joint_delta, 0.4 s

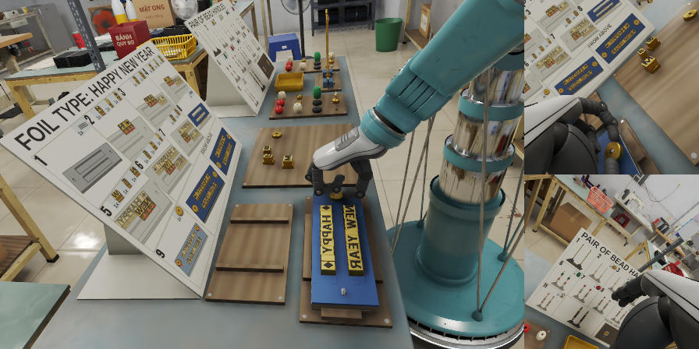R joints 42 8 -35 118 8 -114 38, 464 -90 320, 0 0 -100, 100 0 0, 96, tips 15 -12 123, 21 106 124, 4 106 125. L joints 6 73 -70 112 -20 -47 113, 261 386 17, 0 0 -100, -97 -26 0, 6, tips 10 -32 107, 27 -61 108, 6 -44 72. Torso joints 426. Base. Camera 170 822 379, 38 -73 -56, -92 -38 -13

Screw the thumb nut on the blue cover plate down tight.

R500500500500500500500500 L500499500496499502500501t493501500i504498500m500500500 B500500500
